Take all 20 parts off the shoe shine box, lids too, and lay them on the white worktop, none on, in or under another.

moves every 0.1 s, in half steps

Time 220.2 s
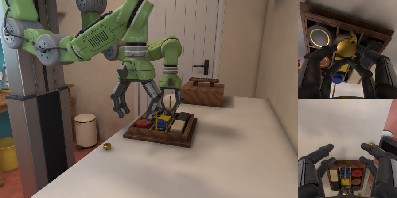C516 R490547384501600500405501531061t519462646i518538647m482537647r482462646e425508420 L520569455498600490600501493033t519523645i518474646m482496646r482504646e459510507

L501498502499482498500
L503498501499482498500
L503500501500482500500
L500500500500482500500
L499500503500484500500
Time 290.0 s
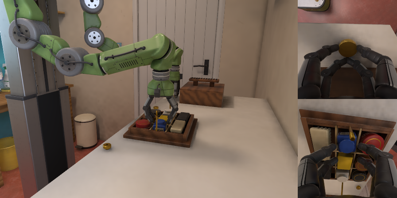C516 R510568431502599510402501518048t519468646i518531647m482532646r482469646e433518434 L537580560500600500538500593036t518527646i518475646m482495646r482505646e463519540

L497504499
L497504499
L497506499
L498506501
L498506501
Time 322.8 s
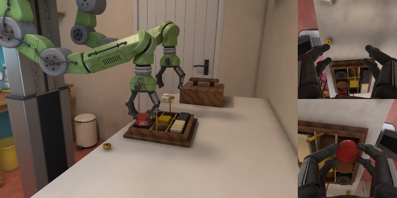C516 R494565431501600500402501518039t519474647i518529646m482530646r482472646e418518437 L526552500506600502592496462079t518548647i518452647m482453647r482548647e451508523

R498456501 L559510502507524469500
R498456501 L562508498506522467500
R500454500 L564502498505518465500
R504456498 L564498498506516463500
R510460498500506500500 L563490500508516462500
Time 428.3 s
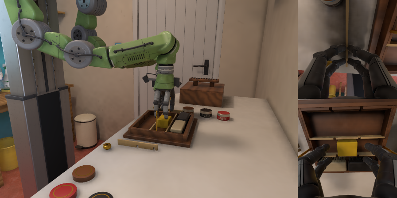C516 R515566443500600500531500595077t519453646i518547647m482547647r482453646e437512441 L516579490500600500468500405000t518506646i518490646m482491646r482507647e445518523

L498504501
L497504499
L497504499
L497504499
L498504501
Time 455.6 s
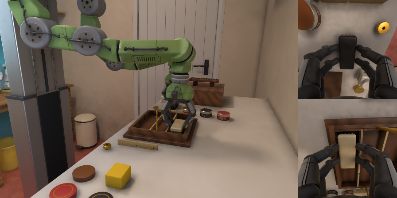C516 R525571426501600499405501532036t519474646i518526646m482526646r482474646e449501433 L532576513500600500405500532038t518527647i518473646m482472646r482527647e456525526

R497482499 L497494499t500502500i500498500m500498500r500502500
R497478499 L497486499t500503500i500497500m500497500r500503500
R497474499 L496476500t500508500i500492500m500492500r500508500
R497472499 L496470502i500493500m500494500
R497472499 L497466499
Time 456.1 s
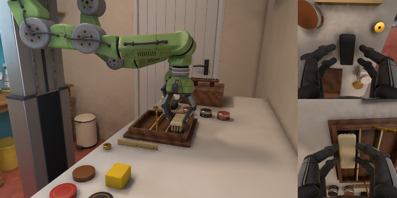C516 R525565425501600499405501532036t519474646i518526646m482526646r482474646e448499433 L532571513500600500405500532053t518535647i518465646m482466646r482534647e456523526

R497472499 L497464499m500498500
R499478498 L496470500
L497484499
R497496499
hold
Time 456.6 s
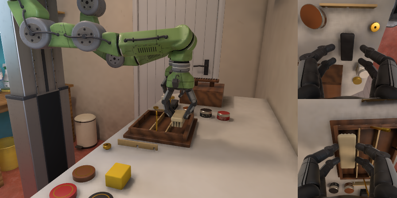C516 R526562425501600499405501532036t519474646i518526646m482526646r482474646e449497433 L531566513500600500405500532055t518535647i518464646m482464646r482535647e457521526

hold
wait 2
R495498498
hold
hold
R497500499
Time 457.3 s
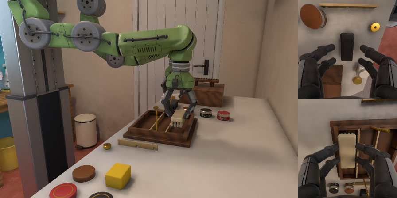C516 R526562425501600499405501532036t519474646i518526646m482526646r482474646e448497433 L531566513500600500405500532055t518535647i518464646m482464646r482535647e457521526

hold
R497496499e504488498 L496496502e500490500
R497482497 L496484500
R494468492 L496468500
R486458476 L496452500
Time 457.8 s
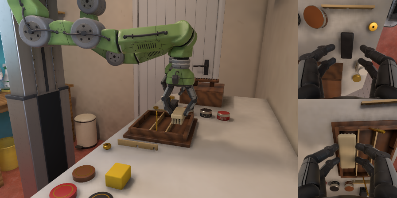C516 R525558424501600499405501532036t519474646i518526646m482526646r482474646e448495433 L531562513500600500405500532055t518535647i518464646m482464646r482535647e457518526

R481452458 L497438499
R476466443 L495432504
R472488438 L492434507
R469496435 L489442511
R466496434 L490452513
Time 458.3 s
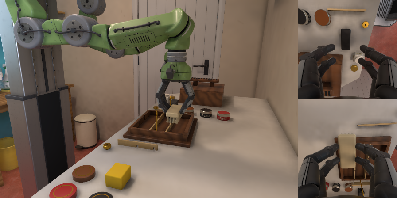C516 R519552408501600500405501532036t519474646i518526646m482526646r482474646e444493427 L530546515501600500405501532055t518536647i518464646m482464646r482535647e458509526

R464498433 L491464510
R461500436 L490474508
R456500445 L493486505
R448504452
R438508465
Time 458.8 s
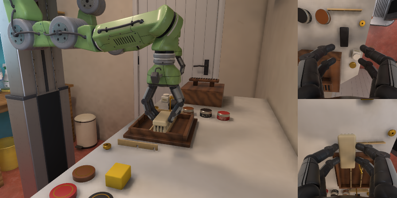C516 R508553393501600500405501532036t519474646i518526646m482526646r482474646e437495421 L529541516500600500405500532055t518536647i518464646m482464646r482535647e457505527

R428512478
R425516485
R425518490
R425520492
R427522491501500502500
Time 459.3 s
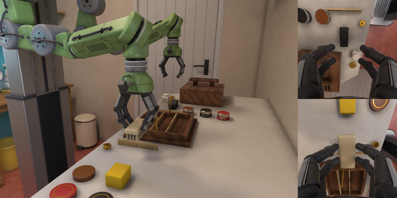C516 R488558389501600500405502532036t519474646i518526646m482526646r482474646e421500424 L529541516500600500405500532055t518536647i518464646m482464646r482535647e457505527

R437534489
R450548488
R471552492
R488548498
R499538503
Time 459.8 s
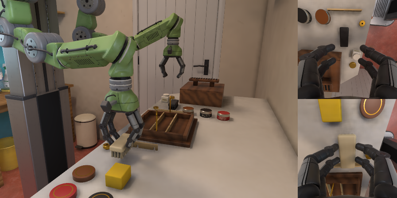C516 R479570387500600500405500532036t519474646i518526646m482526646r482474646e413506426 L529541516500600500405500532055t518536647i518464646m482464646r482535647e457505527

R497530503
hold
R496502502
hold
hold
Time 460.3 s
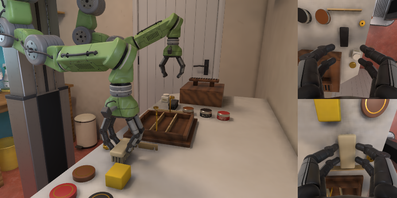C516 R479573387501600500405501532036t519474646i518526646m482526646r482474646e413508426 L529541516500600500405500532055t518536647i518464646m482464646r482535647e457505527

R498500501
hold
hold
L499500503
hold
hold
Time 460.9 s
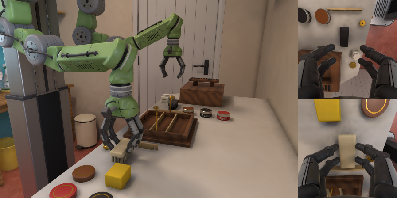C516 R479573387501600500405501532036t519474646i518526646m482526646r482474646e413508426 L529542516500600500405500532055t518536647i518464646m482464646r482535647e457505527

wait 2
R497500499
R496502500
R496504502
R496504502
R498504501
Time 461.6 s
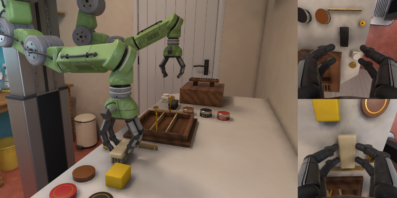C516 R479574387501600500405501532036t519474646i518526646m482526646r482474646e413508426 L529542516500600500405500532055t518536647i518464646m482464646r482535647e457505527

hold
R500502500
R500504500
R498504501
R496502502
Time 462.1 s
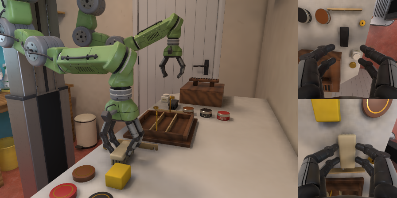C516 R479575387501600500405501532036t519474646i518526646m482526646r482474646e413509426 L529542516500600500405500532055t518536647i518464646m482464646r482535647e457505527

R496502502
R498504501
R497504499
R498498501
R498498501
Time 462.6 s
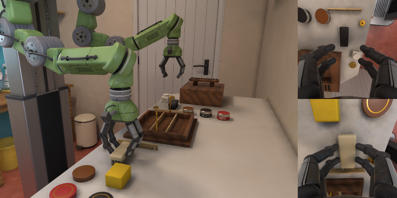C516 R479576387501600500405501532036t519474646i518526646m482526646r482474646e413509426 L529542516500600500405500532055t518536647i518464646m482464646r482535647e457505527

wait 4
Ri500490497m500491498r500509498
Rt500503499i500495499m500496499r500504499
Rt500499500i500500501m500500501r500499500
Ri500501500m500501500
Rt500499500i500502500m500501500r500499500
Rt500498500i500502499m500502499r500498500
Rt500497500i500503500m500503500r500497500
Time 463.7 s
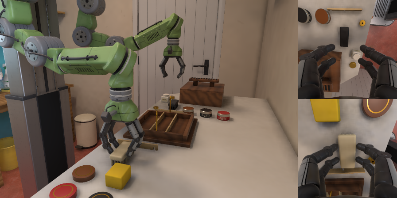C516 R479576387501600500405501532041t519471646i518528646m482528646r482472647e413509426 L529542516500600500405500532055t518536647i518464646m482464646r482535647e457505527

Rt500492500i500508500m500508500r500492500
hold
hold
hold
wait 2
R498494501
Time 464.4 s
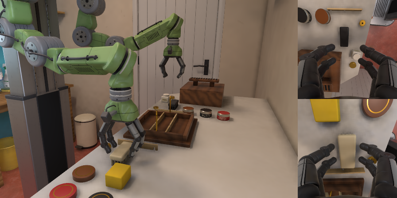C516 R479576387501600500405501532055t519464646i518536647m482535647r482464647e413509426 L529542516500600500405500532055t518536647i518464646m482464646r482535647e457505527

R498486501
R498478501
R499470503
R499466503
R498464501
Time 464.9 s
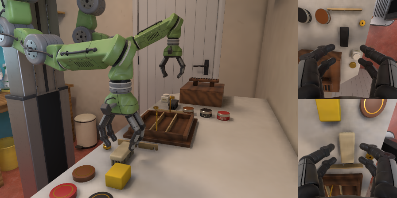C516 R479570387501600500405501532056t519464646i518536647m482535647r482464647e412507426 L529542516500600500405500532055t518536647i518464646m482464646r482535647e457505527

R497474499
hold
R498498501
hold
hold
hold
